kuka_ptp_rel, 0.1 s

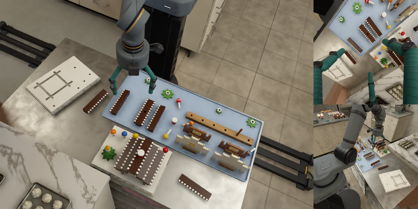R joints -1 -21 31 96 -17 62 6, 572 150 233, 0 0 -100, 0 100 0, 128. Torso joints 855. Base. Camera 1065 400 1008, -50 -15 -85, -41 91 8

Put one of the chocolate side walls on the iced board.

PTP_REL {A1 0.02, A2 -0.09, A3 -0.28, A4 0.34, A5 0.02, A6 -0.14, A7 0.12}
SET_base({forward 0.1, left 28.6, turn_left -0.06})
